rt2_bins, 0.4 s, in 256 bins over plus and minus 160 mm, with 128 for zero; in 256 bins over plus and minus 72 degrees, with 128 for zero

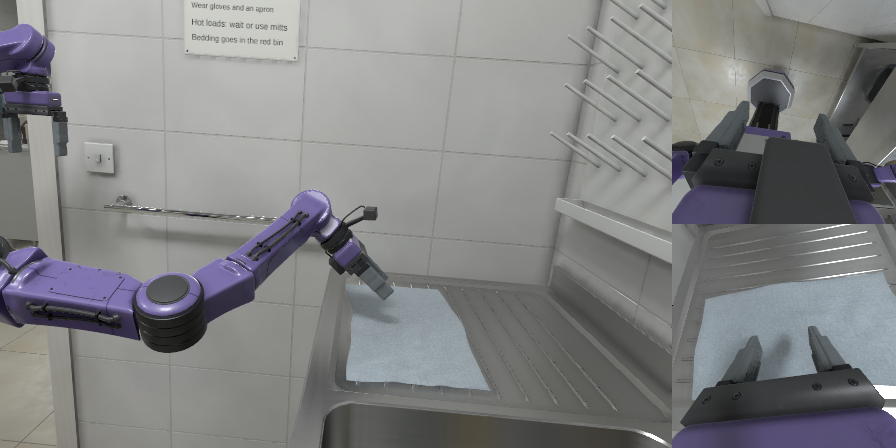R 340 -854 978, 6 -74 -67, -100 -9 0, 66. L 416 -80 1195, 0 0 -100, 0 -100 0, 94. Camera -516 -788 1302, 97 4 -23, 6 -100 7

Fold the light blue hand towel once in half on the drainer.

0 204 154 118 127 128 131 76 128 128 128 128 128 128 0
